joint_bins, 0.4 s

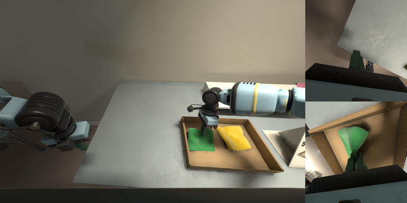R joints 111 42 -117 93 106 -78 -42, 434 -264 61, -35 0 -94, 93 -5 -35, 5. L joints 133 63 -120 140 -90 76 -93, 322 258 171, 0 0 -100, 22 -98 0, 0. Torso joints 460. Base. Head 0 46. Camera 161 0 578, 70 0 -72, 0 -100 0

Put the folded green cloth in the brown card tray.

129 140 124 154 86 160 153 17 128 128 128 128 128 128 128 0 128 128 128 128 128 128
